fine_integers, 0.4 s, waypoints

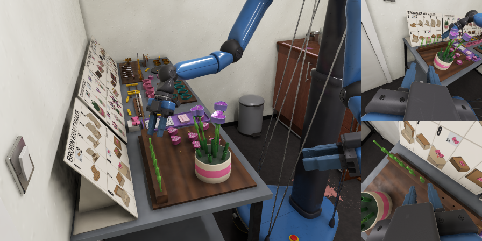R 699 -19 144, 43 38 -82, 65 -76 -1, 30. L 451 450 256, 70 -63 -34, -67 -74 0, 30. Base. Camera 899 829 660, -30 -83 -48, -93 37 -6
69919,-1870,14403,-26356,-9629,-8242,2978,45108,45021,25638,21287,-8179,14964,2988,0,0,0

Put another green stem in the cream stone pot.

72518,129,9699,-26435,-9581,-8307,2978,45069,44997,25665,21280,-8183,14968,2988,-6,-1,-1
